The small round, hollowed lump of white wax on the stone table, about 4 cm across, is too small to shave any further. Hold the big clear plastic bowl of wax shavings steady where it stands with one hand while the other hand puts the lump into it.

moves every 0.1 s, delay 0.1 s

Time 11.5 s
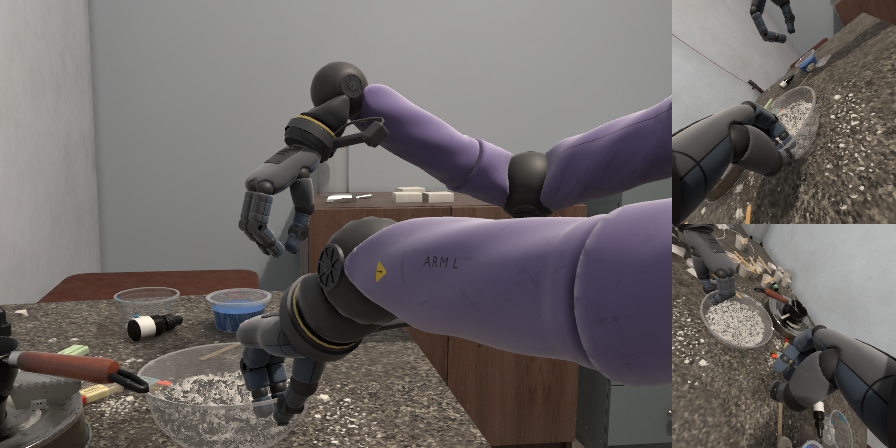C509 R483535450500600499419499441009t517527603i526551605m507551605e566523487 L489562396484596521560527425000t517464605i526450606m507450606e552514309

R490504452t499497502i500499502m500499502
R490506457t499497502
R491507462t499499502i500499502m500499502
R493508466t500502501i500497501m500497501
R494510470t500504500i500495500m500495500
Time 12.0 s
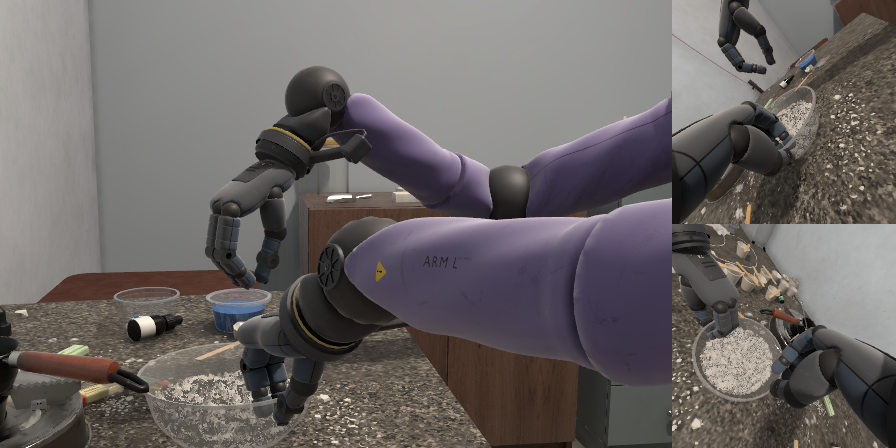C509 R478539427500600499419499441006t517527605i526548606m507548606e555526474 L489562396484596521560527425000t517464605i526450606m507450606e552514309

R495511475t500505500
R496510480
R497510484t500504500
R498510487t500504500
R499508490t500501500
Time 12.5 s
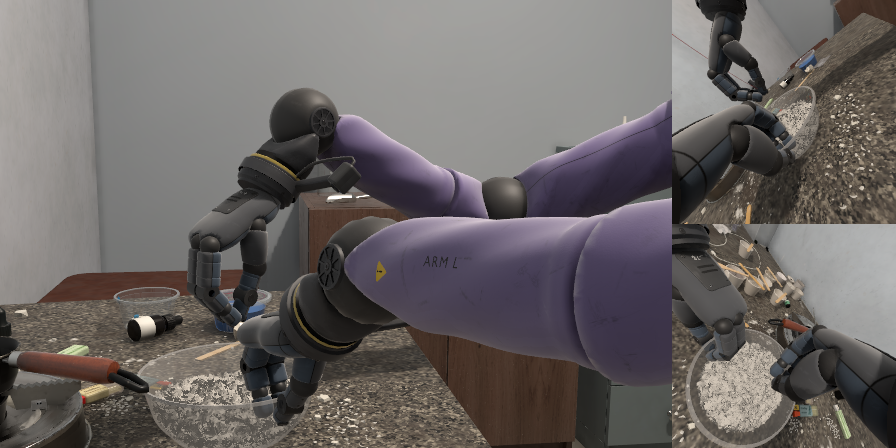C509 R475545415500600499419499441000t517533605i526544606m507544606e552529466 L489562396484596521560527425000t517464605i526450606m507450606e552514309

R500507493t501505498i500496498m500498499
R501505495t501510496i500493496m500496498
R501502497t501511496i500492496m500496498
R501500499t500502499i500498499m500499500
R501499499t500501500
